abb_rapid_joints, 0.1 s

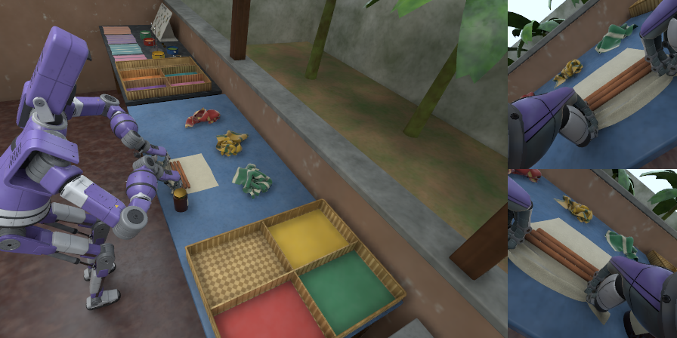R joints 77 42 -71 122 19 -85 73, 481 -96 14, 4 0 -100, 100 -1 4, 0, tips 16 46 122, 24 54 125, 4 53 124, -12 49 122. L joints 91 42 -90 124 20 -82 86, 474 85 12, 7 0 -100, -100 1 -7, 0, tips 17 -44 119, 20 -56 123, 4 -61 123, -13 -63 121. Torso joints 375. Base. Camera 285 -1080 1025, 41 63 -66, 88 -46 11
T_ROB_R: MoveAbsJ [76.6,41.6,-70.9,122.4,19.3,-84.9,73.4], vmax, fine, tool0;
T_ROB_R: g_MoveTo 0.0;
T_ROB_R: Set_thumb [16.4,45.9,121.8];
T_ROB_R: Set_index [24.0,54.3,125.2];
T_ROB_R: Set_middle [4.2,53.2,124.5];
T_ROB_R: Set_ring [-12.3,49.1,121.8];
T_ROB_L: MoveAbsJ [91.1,42.3,-90.0,123.9,20.0,-81.7,86.5], vmax, fine, tool0;
T_ROB_L: g_MoveTo 0.0;
T_ROB_L: Set_thumb [16.8,-44.5,119.4];
T_ROB_L: Set_index [20.5,-56.3,122.8];
T_ROB_L: Set_middle [4.2,-61.1,123.4];
T_ROB_L: Set_ring [-12.8,-63.1,121.5];
Set_torso [374.8];
Set_base [0.0,0.0,0.0];

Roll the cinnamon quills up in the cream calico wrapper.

T_ROB_R: MoveAbsJ [76.5,41.5,-71.0,122.2,19.2,-84.7,73.4], vmax, fine, tool0;
T_ROB_R: Set_thumb [19.2,68.8,109.8];
T_ROB_R: Set_index [20.0,38.0,117.9];
T_ROB_R: Set_middle [4.9,46.2,121.0];
T_ROB_R: Set_ring [-12.3,49.9,121.8];
T_ROB_L: MoveAbsJ [91.1,42.2,-90.0,123.5,20.0,-81.4,86.4], vmax, fine, tool0;
T_ROB_L: Set_thumb [17.1,-52.5,116.5];
T_ROB_L: Set_index [20.4,-49.6,120.9];
T_ROB_L: Set_middle [4.3,-57.3,122.6];
T_ROB_L: Set_ring [-12.8,-58.9,121.4];
Set_base [-0.1,-0.2,0.0];
